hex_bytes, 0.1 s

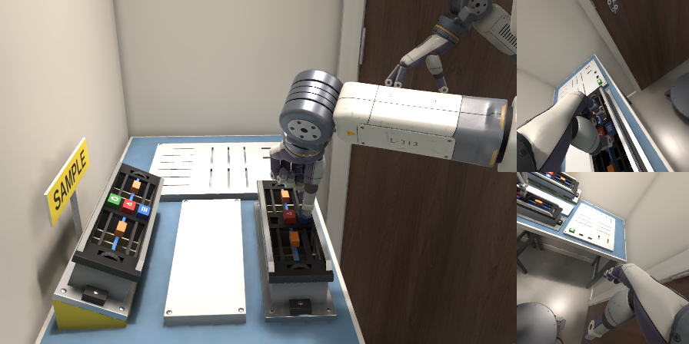R 360 333 1071, 9 98 -18, -97 13 20, 96, tips 15 -12 123, 21 106 124, 4 106 125, -13 107 122, -28 104 102. L 78 391 696, 0 100 0, 6 0 -100, 18, tips 15 -23 124, 15 -70 126, 6 -43 74, -10 -40 66, -21 -40 59. Base. Camera 470, 0 44 90, 100 -1 0

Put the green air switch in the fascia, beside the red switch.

80080080080080080000080080080080080080080080080080080080080080080080876A7BD800800800CF9800800800800800800800800800800800800800800800800800800
